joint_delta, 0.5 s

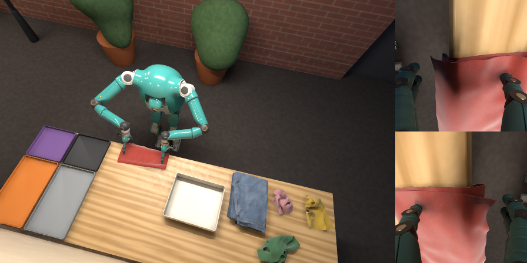R joints 66 55 -64 114 -130 80 74, 475 -165 794, 31 0 -95, -95 1 -31, 126, tips 0 -74 146, 12 74 147, -12 74 147. L joints 63 53 -60 113 -131 83 71, 477 160 795, 31 0 -95, 95 -1 31, 126, tips 0 74 146, 12 -74 147, -12 -74 147. Torso joints 455. Base. Camera 1114 493 2483, -48 -6 -87, -22 97 5

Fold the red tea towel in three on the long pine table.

R505497502486510498490500t500500501i500500500m500500500 L505495502482511498488500t500500500i500500500m500500500 B500500500
